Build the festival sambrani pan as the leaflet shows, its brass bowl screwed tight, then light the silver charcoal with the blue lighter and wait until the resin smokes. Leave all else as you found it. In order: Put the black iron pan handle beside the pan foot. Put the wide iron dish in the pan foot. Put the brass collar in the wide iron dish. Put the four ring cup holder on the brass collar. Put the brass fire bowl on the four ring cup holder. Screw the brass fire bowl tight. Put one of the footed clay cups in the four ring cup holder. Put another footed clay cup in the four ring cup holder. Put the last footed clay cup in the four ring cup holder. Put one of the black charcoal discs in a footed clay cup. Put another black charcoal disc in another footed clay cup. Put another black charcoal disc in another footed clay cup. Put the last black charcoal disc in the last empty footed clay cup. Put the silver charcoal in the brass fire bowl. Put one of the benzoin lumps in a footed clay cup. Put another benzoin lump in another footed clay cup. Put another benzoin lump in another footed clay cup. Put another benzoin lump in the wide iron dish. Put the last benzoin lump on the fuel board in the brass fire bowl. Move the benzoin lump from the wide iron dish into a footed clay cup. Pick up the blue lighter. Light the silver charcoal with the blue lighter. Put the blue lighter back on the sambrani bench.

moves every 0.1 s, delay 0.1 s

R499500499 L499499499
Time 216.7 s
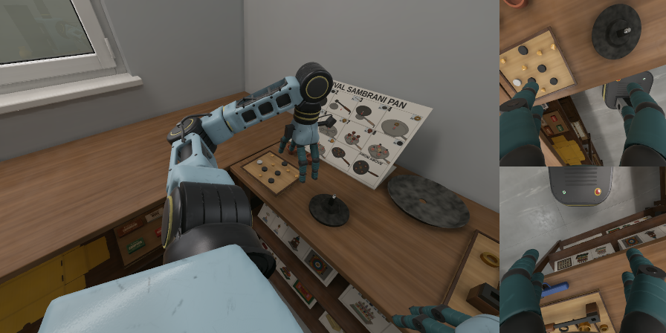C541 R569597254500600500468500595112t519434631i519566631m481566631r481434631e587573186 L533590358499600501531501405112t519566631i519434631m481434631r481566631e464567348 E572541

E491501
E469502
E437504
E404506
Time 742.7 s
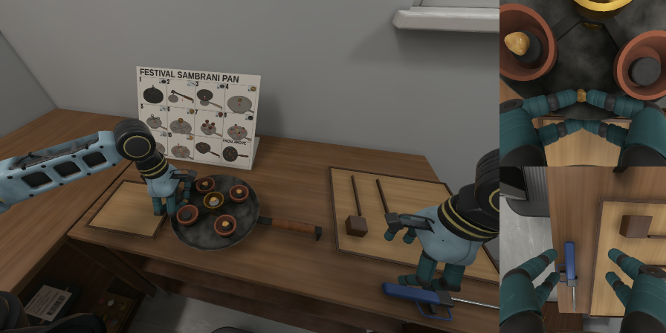C545 R575598286500600501517499599065t519459632i519541631m481541631r481459631e625561231 L453614327517598499485501401008t519511609i519486609m481493608r481507608e383561280 E512545

L500495500
L500495499500502500500
L500496499500502500500
L500497499
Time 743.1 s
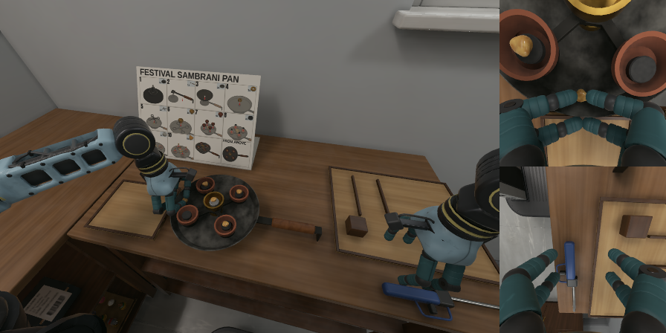C545 R575598286500600501517499599065t519459632i519541631m481541631r481459631e625561231 L453613327517598498483501401008t519511609i519486609m481493608r481507608e383561281 E512545

hold
hold
hold
hold
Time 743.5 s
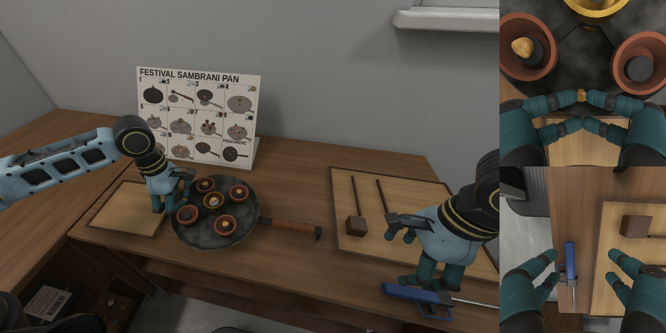C545 R575598286500600501517499599065t519459632i519541631m481541631r481459631e625561231 L453612327517598498482501402008t519511609i519486609m481493608r481507608e383561281 E512545

hold
hold
hold
hold
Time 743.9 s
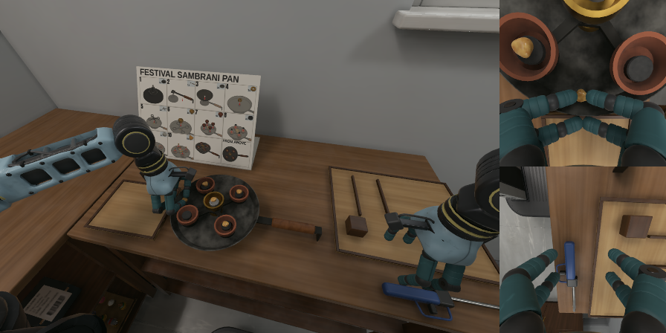C545 R575598286500600501517499599065t519459632i519541631m481541631r481459631e625561231 L453612327517598498482501402008t519511609i519486609m481493608r481507608e383561281 E512545

hold
hold
hold
hold
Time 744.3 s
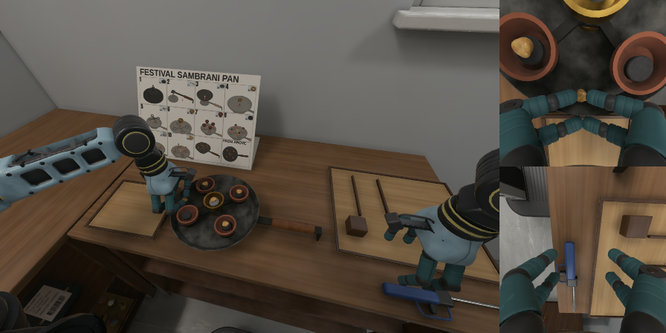C545 R575598286500600501517499599065t519459632i519541631m481541631r481459631e625561231 L453612327517598498482501402008t519511609i519486609m481493608r481507608e383561281 E512545

hold
L500498499
L500495500501501500500
L500492500
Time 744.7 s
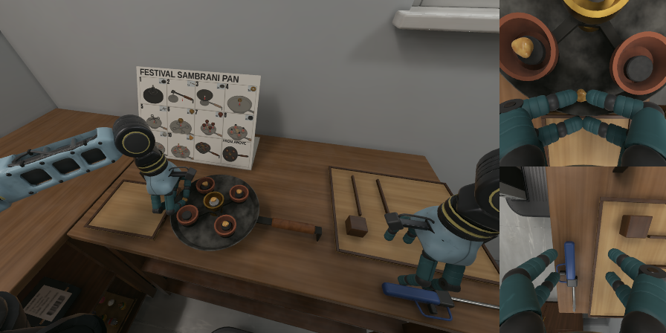C545 R575598286500600501517499599065t519459632i519541631m481541631r481459631e625561231 L453612327517598498482501402008t519511609i519486609m481493608r481507608e383561281 E512545

L500490499
L500488499500501500500
L500487499
L500487499500502500500
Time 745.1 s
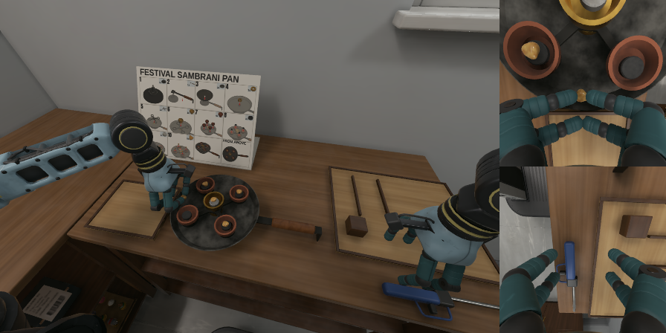C545 R575598286500600501517499599065t519459632i519541631m481541631r481459631e625561231 L453609327517598498481502402008t519511609i519486609m481493608r481507608e383561281 E512545

L500487499
L501488497500502500500
L501490494
L503492491500502500500
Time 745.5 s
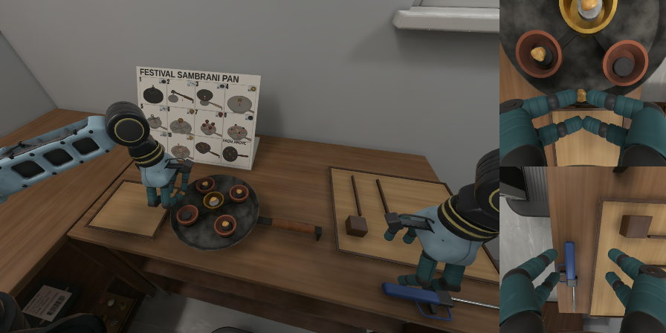C545 R575598286500600501517499599065t519459632i519541631m481541631r481459631e625561231 L453604327517598498479502402008t519511609i519486609m481493608r481507608e383560281 E512545

L504495489
L505497488
L505498487499501500500
L505499487
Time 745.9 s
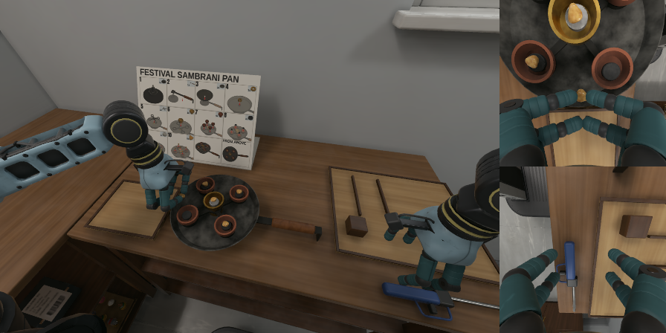C545 R575598286500600501517499599065t519459632i519541631m481541631r481459631e625561231 L454603324517598498478502403008t519511609i519486609m481493608r481507608e383559281 E512545

L505499487
L505499487500501500500
L505499487
L505499487500501500500
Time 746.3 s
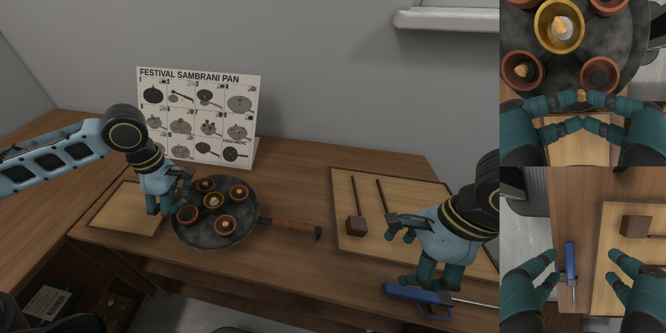C545 R575598286500600501517499599065t519459632i519541631m481541631r481459631e625561231 L456603320517598497477501403008t519511609i519486609m481493608r481507608e382559280 E512545

L505499487500501500500
L505499488
L504500488500501500500
L503502491
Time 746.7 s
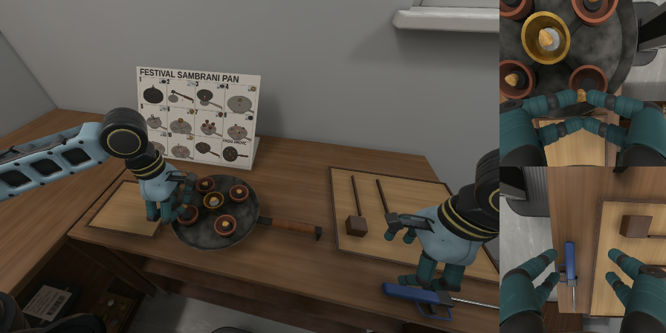C545 R575598286500600501517499599065t519459632i519541631m481541631r481459631e625561231 L458603315517599497476502403008t519511609i519486609m481493608r481507608e382559279 E512545

L502504493
L501504496
L501503498
hold
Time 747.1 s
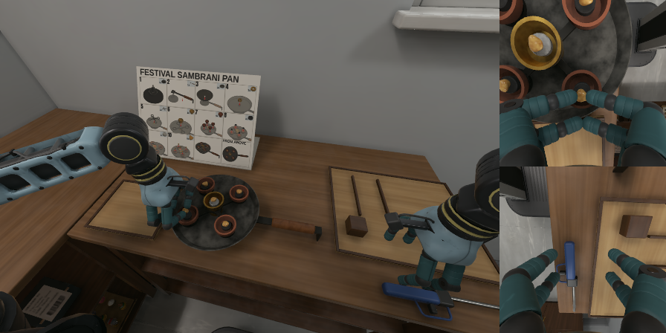C545 R575598286500600501517499599065t519459632i519541631m481541631r481459631e625561231 L458604314517599497475502403008t519511609i519486609m481493608r481507608e382559279 E512545

hold
hold
L499501499
L499502499
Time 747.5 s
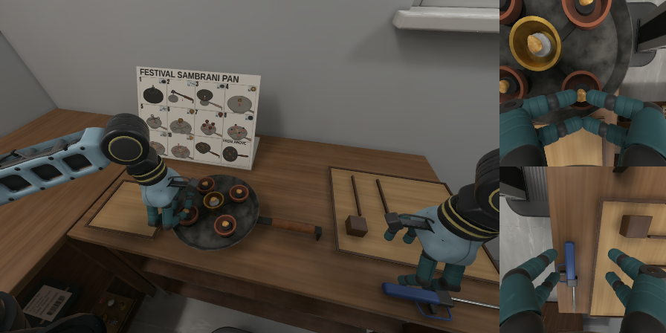C545 R575598286500600501517499599065t519459632i519541631m481541631r481459631e625561231 L458604314517599497475501403008t519511609i519486609m481493608r481507608e382559279 E512545

L499503499
hold
L500503499
L499503499
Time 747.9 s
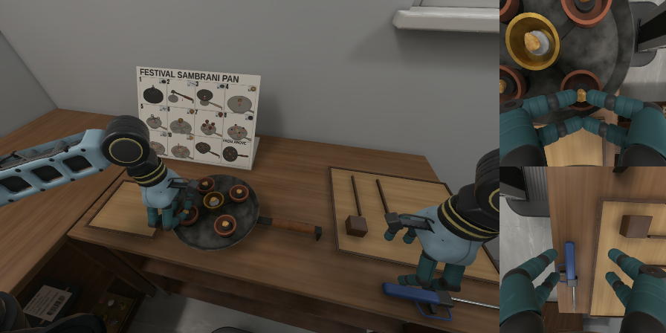C545 R575598286500600501517499599065t519459632i519541631m481541631r481459631e625561231 L458605314517599497475501403008t519511609i519486609m481493608r481507608e382559279 E512545

L499503499
hold
hold
hold
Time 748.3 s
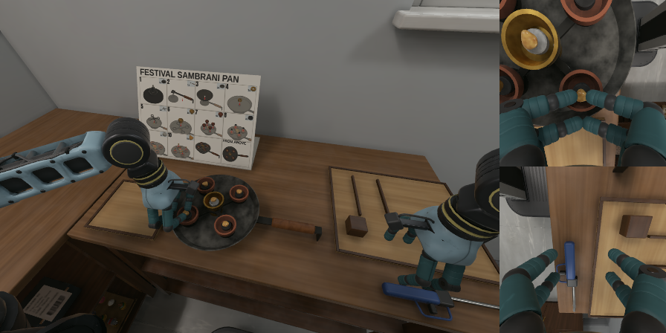C545 R575598286500600501517499599065t519459632i519541631m481541631r481459631e625561231 L458606314517598497475501403008t519511609i519486609m481493608r481507608e382559279 E512545

L500501499
L500502499
hold
hold
